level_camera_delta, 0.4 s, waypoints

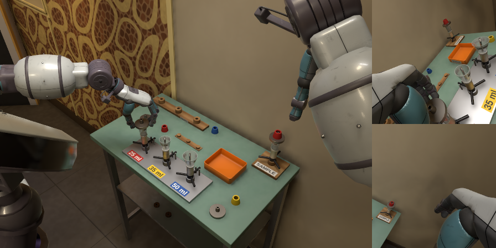R 260 389 550, 0 100 0, 75 0 66, 119, tips 21 -13 152, 30 130 154, 6 130 155. L -187 781 966, -1 100 1, -95 0 -30, 48, tips 22 -23 153, 34 -92 154, 9 -90 154. Base. Camera 934, -1 63 77, 100 2 0

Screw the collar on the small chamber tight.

R500500500t500500500 L500499500499565500485t500487498i499507499m500506499 B500500500
